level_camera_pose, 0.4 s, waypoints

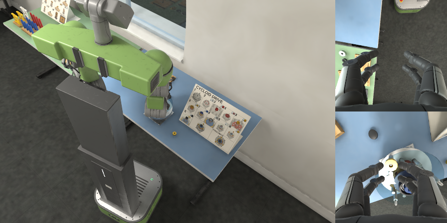R 13 1323 1218, 0 100 0, 42 0 -91, 32, tips 18 -24 147, 18 24 146, -18 23 147, -18 -24 147. L -568 1112 1263, 0 100 1, -51 1 -86, 56, tips 19 36 146, 18 -36 146, -18 -36 146, -18 36 146. Base. Camera 1462, 3 78 63, 100 -4 0
R503831554500600500542500409032t500500500i500500500m500500500r500500500 L358778566500600501449501414056t500500500i500500500m500500500r500500500 B500500500

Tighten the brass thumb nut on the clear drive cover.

R506830552500600499597500476032
